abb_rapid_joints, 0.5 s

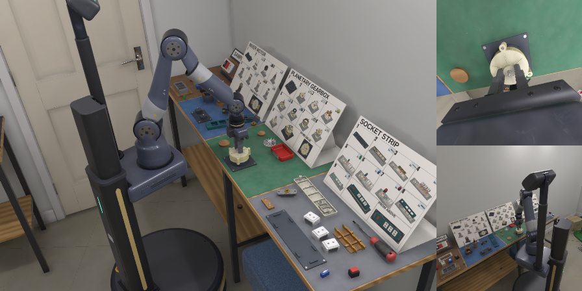R joints 38 30 106 1 44 -23, 349 -224 70, 0 1 -100, -27 -96 -1, 24. Torso joints 524. Base. Camera -615 -1371 1088, 50 67 -55, 76 -64 -8
MoveAbsJ [38.1,30.0,106.5,0.7,43.5,-22.8], vmax, fine, tool0;
g_MoveTo 24.3;
Set_torso [524.4];
Set_base [0.0,0.0,0.0];

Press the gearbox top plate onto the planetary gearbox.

MoveAbsJ [38.1,30.5,106.6,0.8,43.0,-22.9], vmax, fine, tool0;
g_MoveTo 36.3;
Set_base [0.1,0.1,0.0];
